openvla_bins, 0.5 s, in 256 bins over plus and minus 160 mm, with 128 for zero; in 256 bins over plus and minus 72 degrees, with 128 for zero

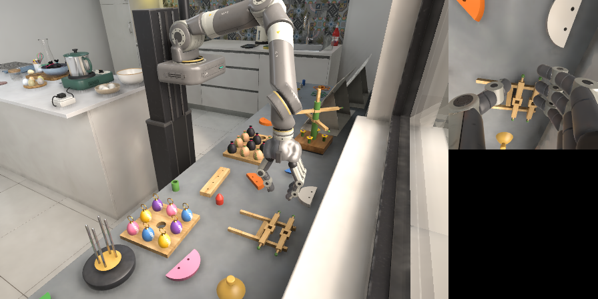R 182 120 909, 5 90 43, 93 10 -34, 41, tips 0 -33 176, 30 31 178, 0 31 178, -30 30 178. Base. Camera 1451, -3 -88 -48

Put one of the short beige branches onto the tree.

117 167 117 129 139 133 69 128 128 128 128 128 128 128 128 128 128 128 128 128 128 128
